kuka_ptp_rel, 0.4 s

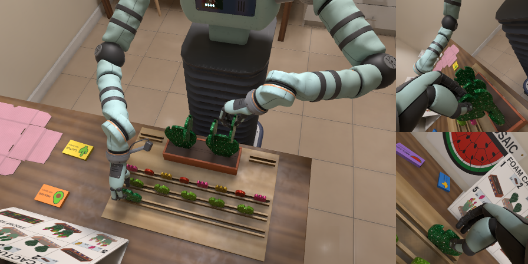R joints 50 28 -40 67 47 -71 59, 626 -175 105, 0 0 -100, 100 0 0, 20, tips 12 23 104, 18 56 105, 3 56 105. L joints 51 54 -44 113 113 -79 -6, 405 102 242, 1 -3 -100, -4 100 -3, 4, tips 13 -31 104, 18 -47 105, 3 -48 105. Torso joints 322. Base. Camera 899 179 934, -53 -20 -83, -27 96 -6

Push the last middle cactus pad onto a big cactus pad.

R: PTP_REL {A1 -0.52, A2 -0.98, A3 -0.72, A4 -2.47, A5 -1.69, A6 3.07, A7 -0.96}
R: GRIP(12.3)
R: SET_thumb({thumb_x -0.1, thumb_y 3.7, thumb_z 0.0})
R: SET_index({index_x 0.0, index_y -3.3, index_z 0.0})
R: SET_middle({middle_x 0.0, middle_y -4.0, middle_z 0.0})
L: PTP_REL {A1 -2.44, A2 -1.03, A3 -0.47, A4 -0.71, A5 -2.78, A6 1.56, A7 -2.15}
L: GRIP(0.0)
